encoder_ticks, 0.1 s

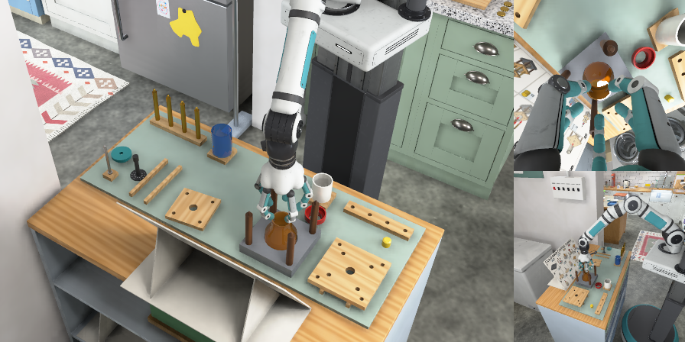R joints -30 49 87 4 44 -76, 579 320 156, -1 5 -100, -24 97 5, 54, tips 0 -35 147, 34 -11 147, 20 29 147, -21 28 146, -34 -11 147. Torso joints 878. Base. Camera 1360 1018 1333, -50 -50 -71, -72 69 2
1702,2602,3033,2093,2548,1182,54,0,-35,147,34,-11,147,20,29,147,-21,28,146,-34,-11,147,878,0,0,2048

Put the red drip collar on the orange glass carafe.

1702,2593,3036,2093,2555,1183,54,0,-35,147,33,-10,147,20,28,147,-21,28,146,-34,-11,146,878,0,0,2048
